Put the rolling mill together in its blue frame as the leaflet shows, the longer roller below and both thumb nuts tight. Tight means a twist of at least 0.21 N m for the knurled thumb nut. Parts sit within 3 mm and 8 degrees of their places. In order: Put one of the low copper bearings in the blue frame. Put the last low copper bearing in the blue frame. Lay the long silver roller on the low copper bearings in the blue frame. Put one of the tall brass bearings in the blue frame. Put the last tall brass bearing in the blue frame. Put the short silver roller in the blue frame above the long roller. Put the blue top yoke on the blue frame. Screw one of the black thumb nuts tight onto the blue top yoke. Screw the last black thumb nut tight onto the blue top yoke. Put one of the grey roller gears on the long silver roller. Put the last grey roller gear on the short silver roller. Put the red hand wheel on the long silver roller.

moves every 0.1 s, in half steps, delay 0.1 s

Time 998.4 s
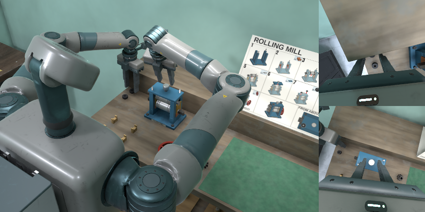C540 R515703533517593534590500457043e558652446 L474745577500600500575500434052e403662530

hold
L500494496
hold
hold
L500520498500498500500
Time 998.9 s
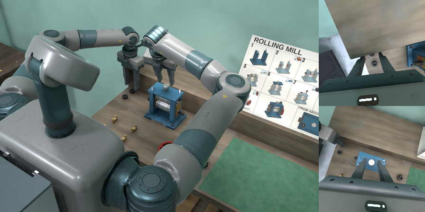C540 R515704533517593534590500457043e558652446 L475742577500600500575500434052e403660530

L502540498
L502550498
L500542496500500500500
L500526496
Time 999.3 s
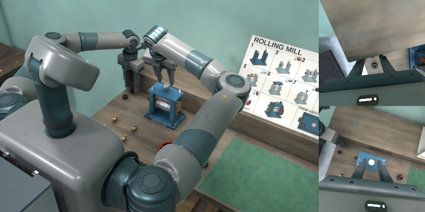C540 R515703533517593534590500457043e558652446 L475747577500600500576500435052e404663530

hold
hold
hold
L500478496
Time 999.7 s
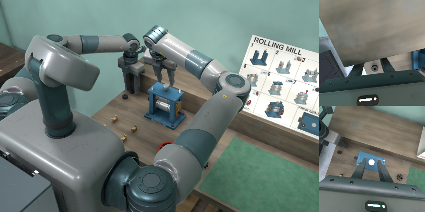C540 R515703533517593534590500457043e558652446 L475751577500600500576500435052e404665530

L500458496
L500448496
L498454496
L498470496
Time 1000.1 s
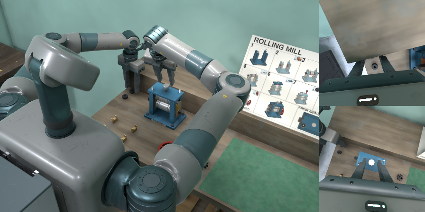C540 R515703533517593534590500457043e558652446 L475746578500600500576500435052e403662530

hold
hold
hold
L498518496
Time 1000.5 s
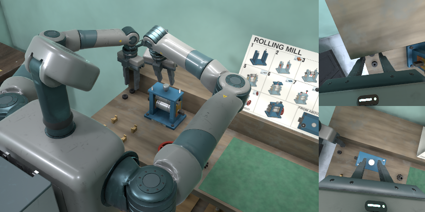C540 R515703533517593534590500457043e558652446 L475742577500600500576500435052e403660530

L498538494
L498548494
L498542496
L498526496
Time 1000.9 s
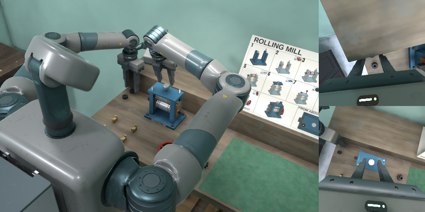C540 R515703533517593534590500457043e558652446 L475747577500600500576500435052e403663530

L498512496500500500500
L500502496
hold
hold
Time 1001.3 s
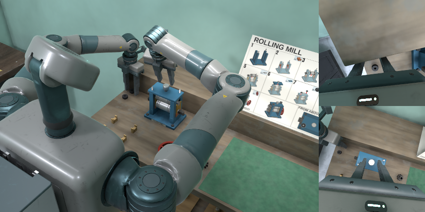C540 R515703533517593534590500457043e558652446 L474750577500600500576500435052e404665530

L500478496
L500460496
L502448498
L502454496
L502470496
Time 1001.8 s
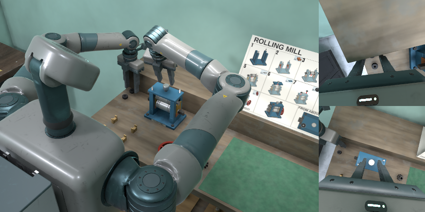C540 R515703533517593534590500457043e558652446 L475746577500600500576500435052e403662530

hold
hold
hold
hold
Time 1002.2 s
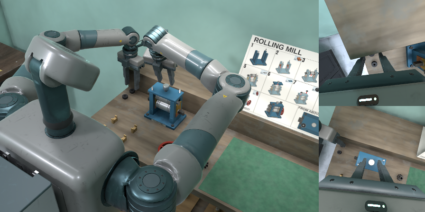C540 R515703533517593534590500457043e558652446 L475742577500600500576500435052e403661530

L498520496
L498540496e524524497
L498550496e528530497
L500542498e524524495
L498526496
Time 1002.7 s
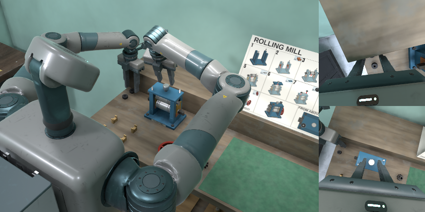C540 R515704533517593534590500457043e558653446 L475747577500600499576500435052e404663530

L498512496
hold
hold
L500480498
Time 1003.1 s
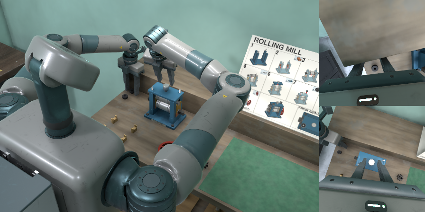C540 R515703533517593534590500457043e558652446 L475751577500600500576500435052e404664530

L500460496
L500450496
L500454496
L500468496
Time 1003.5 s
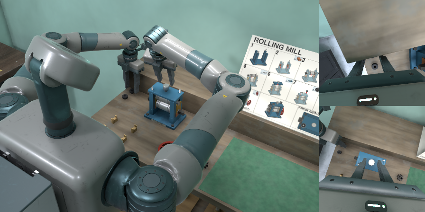C540 R515704533517593534590500457043e558652446 L475746577500600500576500435052e403662530

hold
hold
hold
L498518498
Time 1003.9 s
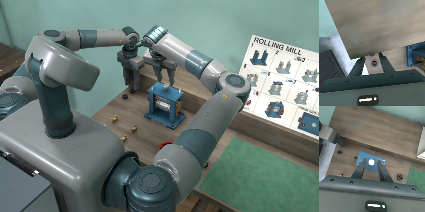C540 R515703533517593534590500457043e558652446 L475742577500600500576500435052e403660530

L498538498
L498550498
L500544496
L500528496
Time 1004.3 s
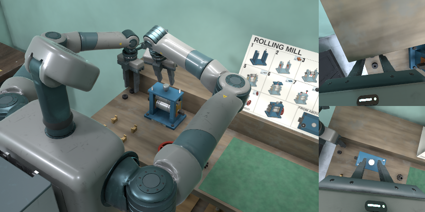C540 R515703533517593534590500457043e558652446 L474747577500600499576500435052e404663530

hold
L500502496
hold
hold
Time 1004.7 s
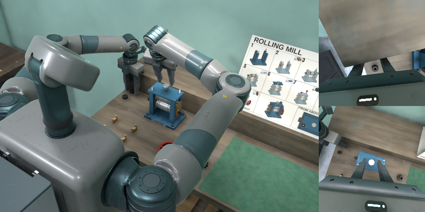C540 R515703533517593534590500457043e558652446 L475751577500600500576500435052e404664530

L500476498
L498456498
L498444498
L498450496
L500466496
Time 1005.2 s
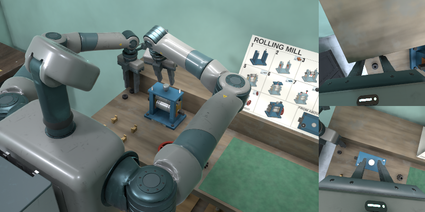C540 R515703533517593534590500457043e558652446 L475746578500600500576500435052e403662530

L500482496
hold
L500496496
hold
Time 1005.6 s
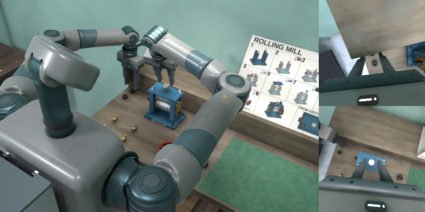C540 R515704533517593534590500457043e558652446 L475742578500600500576500435052e403660530

hold
L500498496502500500500
L500502496
L498522496
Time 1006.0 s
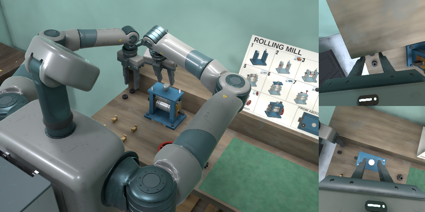C540 R515703533517593534590500457043e558652446 L475742577500600500576500435052e403660530

L498544496
L498552496
L498546496
L500528496
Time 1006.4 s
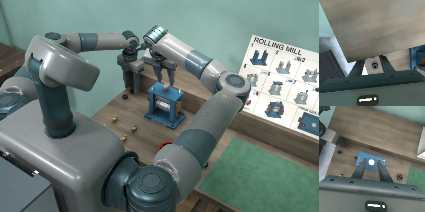C540 R515704533517593534590500457043e558652446 L474748577500600500576500435052e403663530

hold
hold
hold
L500480496
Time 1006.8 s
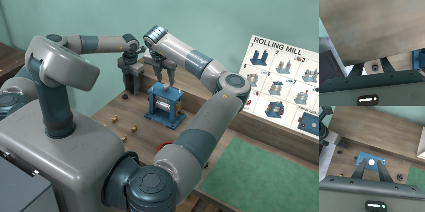C540 R515703533517593534590500457043e558652446 L474751577500600500576500435052e404665530

L500460496
L500448496
L500452496
L498468496
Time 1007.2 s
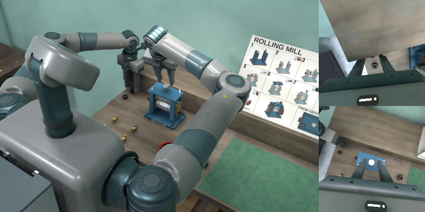C540 R515703533517593534590500457043e558652446 L475745577500600501576500435052e403662530

L500482498
hold
hold
hold
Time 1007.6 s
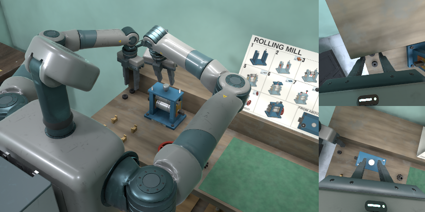C540 R515703533517593534590500457043e558652446 L475742577500600500576500435052e403660530

L500518496500502500500
L502538496
L502548496
L502542496
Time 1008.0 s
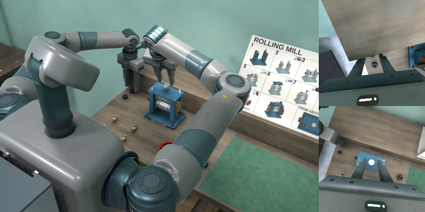C540 R515703533517593534590500457043e558652446 L475746577500600500576500434052e403662530

L500526496
hold
hold
hold
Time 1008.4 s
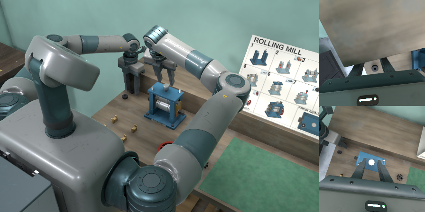C540 R515703533517593534590500457043e558652446 L475751577500600500575500434052e404665530

L500478496
L500460496
L498448496
L498452494
L496468494
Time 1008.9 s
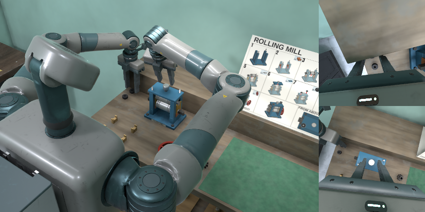C540 R515703533517593534590500457043e558652446 L475746577500600500575500434052e403662530

L498482496500498500500
hold
hold
hold
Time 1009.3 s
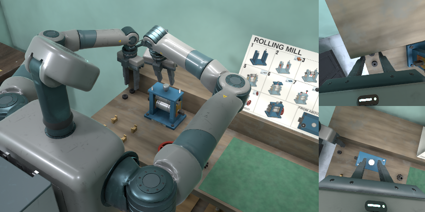C540 R515703533517593534590500457043e558652446 L475742577500600500576500435052e402660530

L500520496
L500540496
L502552496
L502544498500500500500
